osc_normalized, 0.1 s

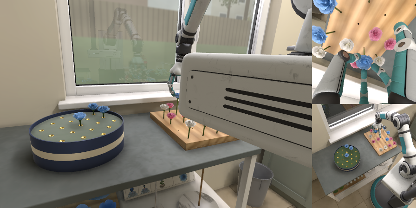R 627 -254 157, 4 2 -100, 61 79 4, 39, tips 0 -26 147, 101 -33 138, 16 23 147, -16 22 147, -101 -33 139. Base. Camera 8 370 347, 76 -59 -28, -61 -79 3

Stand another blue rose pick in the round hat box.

[-0.006, 0.001, 0.106, -0.001, 0.000, -0.007, 0.71, 0.000, 0.000, 0.000, -0.010, 0.002, 0.008, 0.000, 0.000, 0.000, 0.000, 0.000, 0.000, 0.000, 0.000, 0.000, 0.000, 0.000, 0.000]
